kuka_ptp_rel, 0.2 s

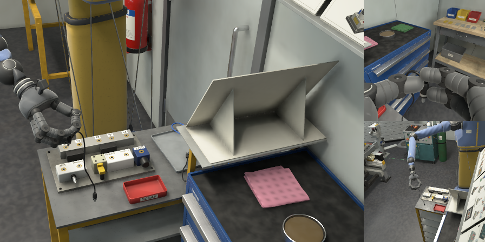R joints 63 76 -78 86 -11 5 171, 951 -668 319, 87 25 -42, 28 -96 0, 0, tips 0 -12 159, 15 3 161, -15 14 160. Torso joints 909. Base. Camera 1937 -1088 1116, -63 52 -57, 60 80 6

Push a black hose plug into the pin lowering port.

; hold
